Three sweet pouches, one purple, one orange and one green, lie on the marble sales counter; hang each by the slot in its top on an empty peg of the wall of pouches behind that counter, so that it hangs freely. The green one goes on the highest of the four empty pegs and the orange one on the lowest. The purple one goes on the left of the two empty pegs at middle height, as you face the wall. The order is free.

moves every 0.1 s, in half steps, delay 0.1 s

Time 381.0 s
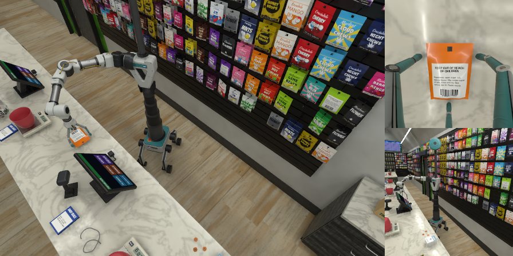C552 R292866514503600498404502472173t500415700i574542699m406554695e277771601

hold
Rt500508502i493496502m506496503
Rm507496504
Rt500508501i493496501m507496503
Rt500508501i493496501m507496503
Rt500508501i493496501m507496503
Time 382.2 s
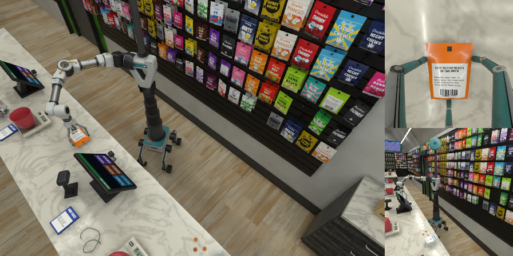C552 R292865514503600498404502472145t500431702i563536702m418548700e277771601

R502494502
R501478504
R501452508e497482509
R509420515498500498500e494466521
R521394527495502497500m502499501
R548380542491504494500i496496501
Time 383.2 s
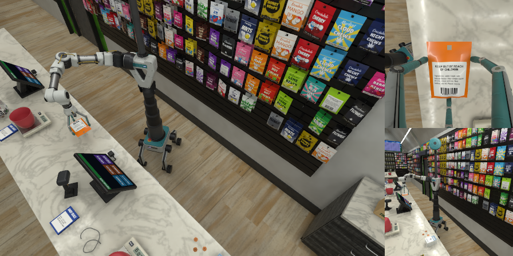C552 R304838523507599488403504476141t500432702i561535702m420546701e271761619

R639436572475510484500e481494573
R649452558474510482500
R656466543474510480500
R660482520474510478500
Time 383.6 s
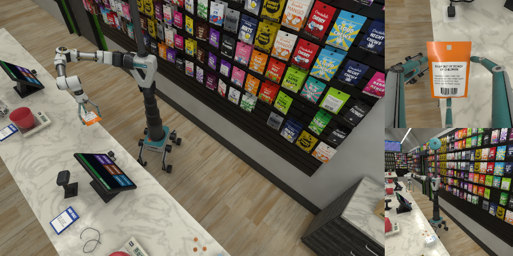C552 R327828534514595472402509481141t500432702i561535702m420546702e269759628

R662498499474510478500e511486472
R661514479472510479500e521480447
R658526463472510479500e531476425
R654534452471510477500e542482407
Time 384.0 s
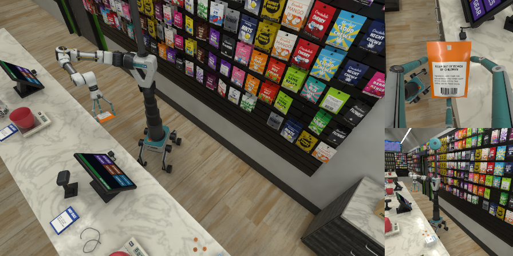C552 R355827532522587456403517485141t500432702i561534702m420546702e273755619

R650540444471508477500e552488393
R648542441473508476500e564498383
R648542441474508478500
R647542439474508478500
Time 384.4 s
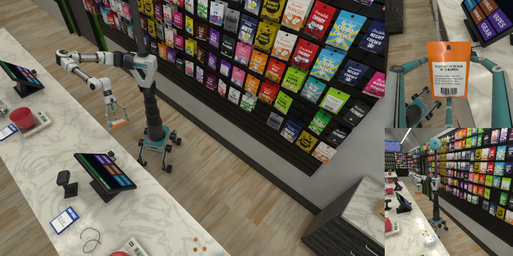C552 R380833521530576442405528487141t500432702i561534702m420546701e285753598

R649542438474506478500
R647542437476506480500e592580378
R643540437478506482500e596582389
R628534444483506485500e595578408
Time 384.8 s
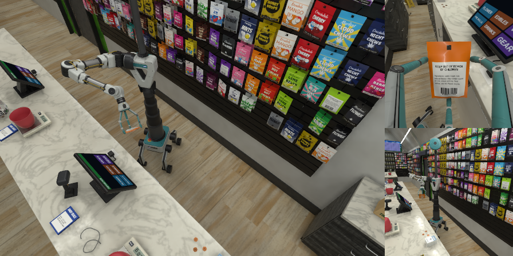C552 R405840510536564432408537485140t500432702i561534702m420546701e301764576

R609528454486504488500e579570431
R570518469e553550458
R534508484493502497500e523526482
hold
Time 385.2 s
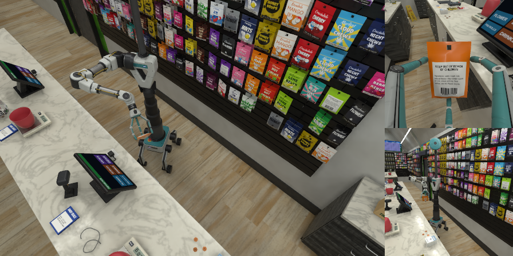C552 R422845502539556427410542485140t500432702i561534702m420546701e312772567

hold
hold
hold
hold
